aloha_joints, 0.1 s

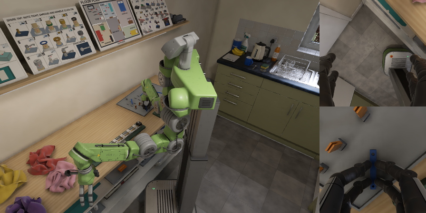R joints 68 -11 42 71 136 126 -123, 226 -559 884, 0 0 -100, -98 -18 0, 3, tips 18 -8 147, 18 11 147, -18 10 147, -18 -10 147. L joints 29 2 94 21 73 -162 133, 480 422 1146, 0 0 -100, 0 -100 0, 126, tips 18 74 147, 18 -74 147, -18 -74 147, -18 74 147. Torso joints 816. Base. Camera 225 993 2068, -6 -80 -60, -100 4 5
[0.512, 0.043, 1.643, 0.367, 1.266, -2.830, 2.325, 1.00, 0.018, 0.074, 0.147, 0.018, -0.074, 0.147, -0.018, -0.074, 0.147, -0.018, 0.074, 0.147, 1.192, -0.200, 0.733, 1.234, 2.366, 2.202, -2.150, 0.03, 0.018, -0.008, 0.147, 0.018, 0.011, 0.147, -0.018, 0.010, 0.147, -0.018, -0.010, 0.147, 0.816, 0.000, 0.000, 0.000]

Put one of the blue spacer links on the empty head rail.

[0.510, 0.044, 1.644, 0.365, 1.266, -2.831, 2.327, 1.00, 0.018, 0.074, 0.147, 0.018, -0.074, 0.147, -0.018, -0.074, 0.147, -0.018, 0.074, 0.147, 1.192, -0.197, 0.728, 1.230, 2.368, 2.197, -2.147, 0.00, 0.018, -0.003, 0.144, 0.018, 0.001, 0.143, -0.018, 0.001, 0.143, -0.018, -0.001, 0.143, 0.815, 0.000, 0.000, 0.000]
